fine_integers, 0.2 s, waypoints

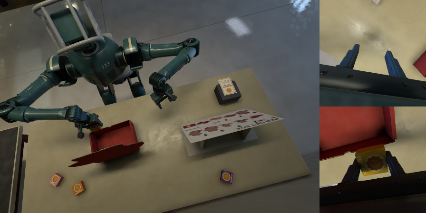R 377 -98 118, 1 -1 -100, 7 -100 1, 56. L 346 326 146, 15 8 -99, 42 -91 -1, 60. Base. Camera 691 303 962, -38 -1 -93, 20 97 -10
37671,-9801,11811,31308,1129,168,5552,34640,32564,14638,-30145,-6705,-2553,5988,0,0,0

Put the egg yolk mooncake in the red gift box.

40486,-3504,11511,31344,1166,220,5164,34659,32587,14641,-30159,-6705,-2548,5988,-7,-1,-4
